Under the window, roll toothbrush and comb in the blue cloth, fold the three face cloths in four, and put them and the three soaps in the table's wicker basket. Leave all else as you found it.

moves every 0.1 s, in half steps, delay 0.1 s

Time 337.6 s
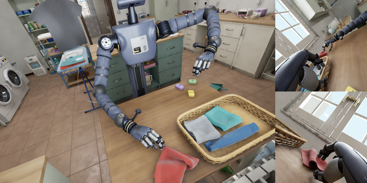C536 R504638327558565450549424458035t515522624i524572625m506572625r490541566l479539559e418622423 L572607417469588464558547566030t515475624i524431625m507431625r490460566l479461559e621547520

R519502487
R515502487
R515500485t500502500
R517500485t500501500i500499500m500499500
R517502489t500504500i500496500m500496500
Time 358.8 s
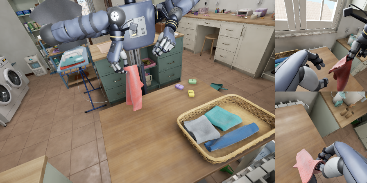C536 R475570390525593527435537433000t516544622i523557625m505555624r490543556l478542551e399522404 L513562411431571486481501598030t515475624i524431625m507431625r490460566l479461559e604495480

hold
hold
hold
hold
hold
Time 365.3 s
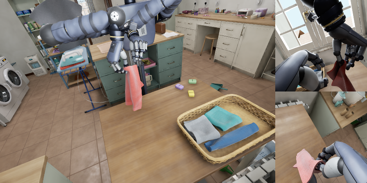C536 R475570390525593527435537433000t516544622i523557625m505555624r490543556l478542551e399522404 L488565404491584446452544576030t515475624i524431625m507431625r490460566l479461559e551500442

hold
L497508492e503522492
L493516484e505544484
L493522480t501496500i500502500m500502500r500500499l500500499e507554482
L493522480t500499500i500501500m500501500r500501500l501500500e505554484
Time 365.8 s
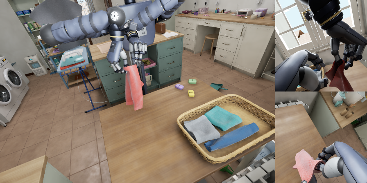C536 R475570390525593527435537433000t516544622i523557625m505555624r490543556l478542551e399523404 L487568401491584446452544576029t515475624i524431625m507431625r490460566l479461559e552508440

L493522480t500496500i500502500m500502500r500500499e505554486
L493518482t500501500i500500501m499500500r500500501l500500501e507550488
L497512490498500500500
L498504498i500499500m500499500
hold
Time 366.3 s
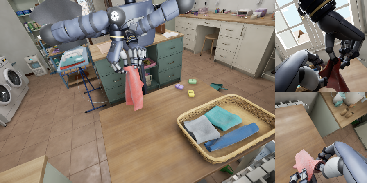C536 R475570390525593527435537433000t516544622i523557625m505555624r490543556l478542551e399522404 L486572397491583446452544576028t515474624i524432626m506432625r490460566l479461560e553517437

Lt500497500i500504499m500504500
hold
Lt500499500i500502500m500501500
Lt500495499i499502499m500502499r500500499l500500499
Lt500499500i500501500m500501500l501500500
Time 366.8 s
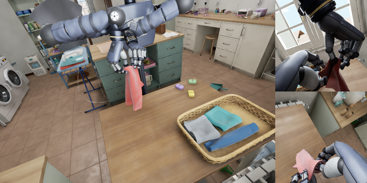C536 R475570390525593527435537433000t516544622i523557625m505555624r490543556l478542551e399522404 L486572397491583445452544576019t515470623i523436625m506436625r490460566l479461559e553517437

Lt500494499i499503500m500504499l500500499
Lt501486496i499507499m500507498r500500497l501500498
Lt500501501i500500501m500500501r500500501l500500501
Lt500499500i500501500m500501500r500499500l501500500
Lt499506503i501500501m500500502r500500502l500500501
Lt500498499i500503499m500502499r500499500
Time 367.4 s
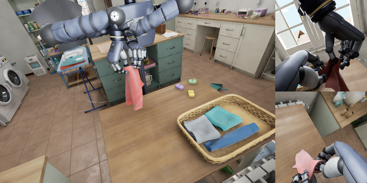C536 R475570390525593527435537433000t516544622i523557625m505555624r490543556l478542551e399522404 L486572397491583445452544576012t515466623i523439625m506439625r490460566l479461559e553517437

Lt501487496i499507498m500507498r500500497l500500498
Lt500497500i500504500m500504500r499500500l500500501
Lr500500501l500500501
Lt499502502i501502501m500502501r500500502
Lt500499501i500504500m500504500
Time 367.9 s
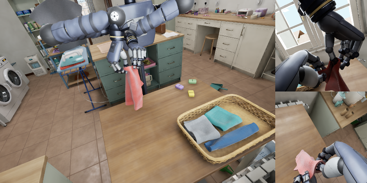C536 R475570390525593527435537433000t516544622i523557625m505555624r490543556l478542551e399522404 L486572397491583445452544575004t515463624i524444625m506444625r490460566l478461560e553517437

Lt500497500i500505500m500504500
Lt500496500i500505500m500504500
Lt500495500i500506499m500505500
Lt500494500i500506499m500505500
Li499506498m500506499
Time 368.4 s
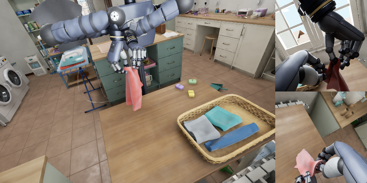C536 R475570390525593527435537433000t516544622i523557625m505555624r490543556l478542551e399522404 L486572397491583445452544575000t515463626i525448626m506448627r490460566l478461560e553517437

Lt501487496i498506498m499506497r500500499l500500499
Lt502476491i496511496m499511494r500500497l501500497
Lt503468486i495515494m498515491
Lr500500497l501499497
Lr500500497l501499497
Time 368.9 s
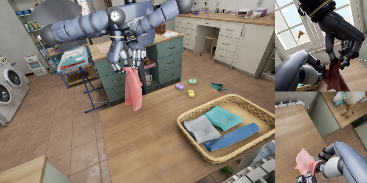C536 R475570390525593527435537433000t516544622i523557625m505555624r490543556l478542551e399522404 L486572397491583445452544575000t515461626i527452625m508449627r490460563l479461557e553517437

hold
Lr500500497l500500498
Lr500500497l500500498
Ll500500498
Lr500499497l500499498
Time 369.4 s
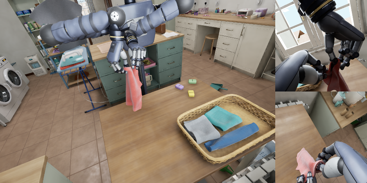C536 R475570390525593527435537433000t516544622i523557625m505555624r490543556l478542551e399522404 L486572397491583445452544575000t515461626i527452625m508449627r490460559l479460553e553517437

hold
Ll500499499
Lr499499499l500499499
hold
Lr500499499
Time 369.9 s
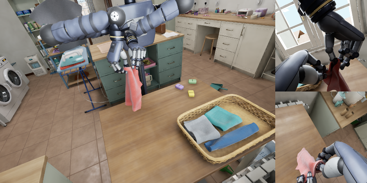C536 R475570390525593527435537433000t516544622i523557625m505555624r490543556l478542551e399522404 L486572397491583445452544575000t515461626i527452625m508449627r490458556l478458551e553517437

Lr500498499
hold
hold
hold
R496500498t501515493i498489496m501492496r500500501
R494502494t500505498i499495498m501498499r500499504l501498502
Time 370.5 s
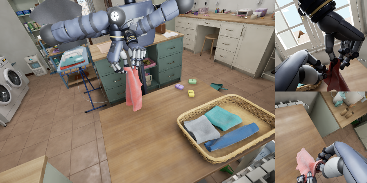C536 R475570390525593527435537433000t516544622i523557625m505555624r490543556l478542551e399523404 L486572397491583445452544575000t515461626i527452625m508449627r490457556l478458551e553517437

R493504491t499488502i500507500m501510501r500498508l500499504
R493502491t498483502i500510500m500513501r500499505l500498505
R491494491t498482502i500511500m501513501
R491486491t499489501i500506501m500506501r500500502l500500502
R491482491t500497500i500501500m500501500l501500502
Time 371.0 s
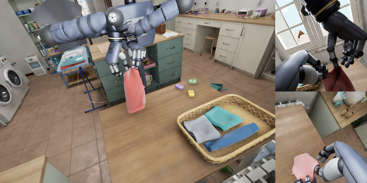C536 R472570388525593527435537433025t515527624i524567625m506568625r490541562l478539556e397523405 L486572397491583445452544576000t515461626i527452625m508449627r490457556l478458551e553517437

R489484489t500499500i500501500m500501500r500500502
R483492483m500501500r500500502l500500502
R477498478l500500502
R476500474
R475500476r500499501
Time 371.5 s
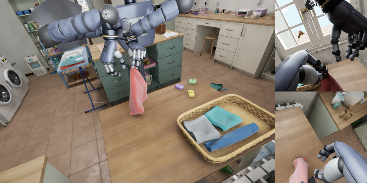C536 R468568384525593527435537433029t515525624i524569625m506569625r490541565l478539559e394523407 L486572397491583445452544576000t515461626i527452625m508449627r490457556l478458551e553517437

R485500485
hold
hold
hold
hold
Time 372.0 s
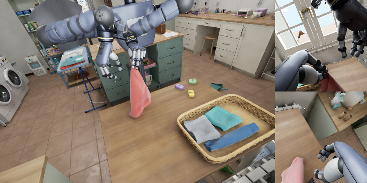C536 R465568381525593527435537433029t515525624i524569625m506569625r490540566l478539560e393523407 L486572397491583445452544575000t515461626i527452625m508449627r490457556l478458551e553517437

hold
hold
hold
hold
hold
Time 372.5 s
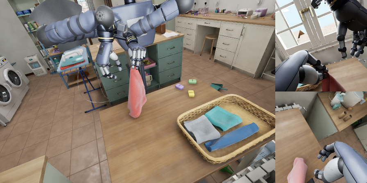C536 R465568381525593527435537433029t515525624i524569625m506569625r490540566l478539560e393523407 L486572397491583445452544575000t515461626i527452625m508449627r490457556l478458551e553517437

hold
hold
hold
hold
hold
